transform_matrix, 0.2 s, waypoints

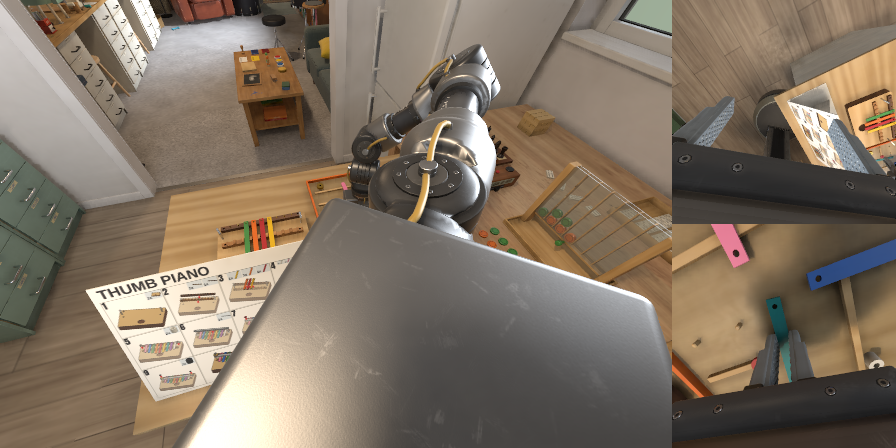R 230 -601 799, 0 0 -100, -86 -50 0, 13. L 624 108 1249, 0 0 -100, 0 -100 0, 110. Head -66 52. Camera 81 -69 1468, 25 -56 -79, -91 -41 0
right matrix: 0.504 -0.864 0.003 0.230 -0.864 -0.504 -0.003 -0.601 0.004 -0.001 -1.000 0.799; gripper: 0.013
left matrix: 1.000 0.000 0.000 0.624 0.000 -1.000 0.000 0.108 0.000 0.000 -1.000 1.249; gripper: 0.110
head: -1.153 0.906

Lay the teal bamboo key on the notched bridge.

right matrix: 0.504 -0.864 0.003 0.231 -0.864 -0.504 -0.003 -0.601 0.004 -0.001 -1.000 0.814; gripper: 0.000
head: -1.151 0.906
